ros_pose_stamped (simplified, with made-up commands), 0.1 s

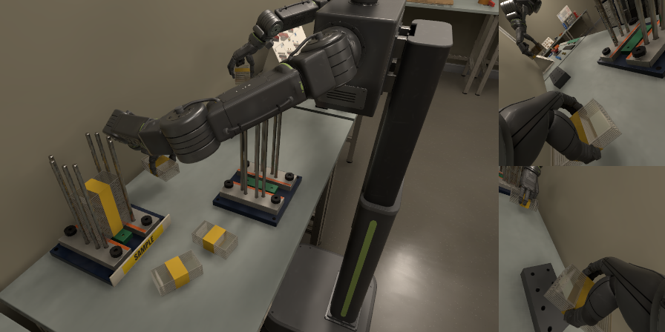R 461 -190 201, 0 0 -100, 88 48 0, 50, tips 13 7 105, 19 70 105, 5 69 105, -9 36 47, -18 35 43. L 503 263 77, 0 1 -100, 19 98 0, 50, tips 12 -4 105, 21 -66 105, 6 -67 105, -8 -34 49, -18 -34 44. Base. Camera -60 882 691, 33 -72 -61, -91 -42 1
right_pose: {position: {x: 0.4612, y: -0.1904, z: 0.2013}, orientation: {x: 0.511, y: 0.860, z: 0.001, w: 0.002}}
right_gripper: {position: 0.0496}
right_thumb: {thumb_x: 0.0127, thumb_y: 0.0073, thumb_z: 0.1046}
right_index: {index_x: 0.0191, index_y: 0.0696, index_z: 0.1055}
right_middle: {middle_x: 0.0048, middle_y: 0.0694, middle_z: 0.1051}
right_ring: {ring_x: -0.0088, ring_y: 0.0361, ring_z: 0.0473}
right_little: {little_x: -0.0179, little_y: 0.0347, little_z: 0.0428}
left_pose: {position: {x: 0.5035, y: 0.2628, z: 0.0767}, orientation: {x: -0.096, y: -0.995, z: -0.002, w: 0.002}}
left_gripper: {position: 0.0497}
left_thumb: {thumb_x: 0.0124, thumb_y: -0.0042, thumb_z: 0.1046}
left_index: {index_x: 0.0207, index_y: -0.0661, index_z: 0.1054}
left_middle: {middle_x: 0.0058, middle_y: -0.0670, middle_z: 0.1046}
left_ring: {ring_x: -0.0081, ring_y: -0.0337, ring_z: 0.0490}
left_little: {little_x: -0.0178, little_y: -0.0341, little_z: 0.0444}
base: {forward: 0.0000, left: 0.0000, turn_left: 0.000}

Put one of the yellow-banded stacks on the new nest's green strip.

right_pose: {position: {x: 0.4610, y: -0.1906, z: 0.2016}, orientation: {x: 0.511, y: 0.860, z: 0.000, w: 0.003}}
right_gripper: {position: 0.0348}
right_thumb: {thumb_x: 0.0135, thumb_y: 0.0284, thumb_z: 0.1016}
right_index: {index_x: 0.0184, index_y: 0.0586, index_z: 0.1045}
right_middle: {middle_x: 0.0047, middle_y: 0.0578, middle_z: 0.1024}
right_ring: {ring_x: -0.0090, ring_y: 0.0364, ring_z: 0.0472}
right_little: {little_x: -0.0174, little_y: 0.0339, little_z: 0.0434}
left_pose: {position: {x: 0.4843, y: 0.2590, z: 0.1080}, orientation: {x: -0.044, y: -0.999, z: -0.002, w: 0.002}}
left_gripper: {position: 0.0351}
left_thumb: {thumb_x: 0.0137, thumb_y: -0.0260, thumb_z: 0.1026}
left_index: {index_x: 0.0191, index_y: -0.0532, index_z: 0.1034}
left_middle: {middle_x: 0.0049, middle_y: -0.0590, middle_z: 0.1036}
left_ring: {ring_x: -0.0081, ring_y: -0.0347, ring_z: 0.0472}
left_little: {little_x: -0.0178, little_y: -0.0349, little_z: 0.0426}
base: {forward: 0.0001, left: 0.0000, turn_left: 0.000}
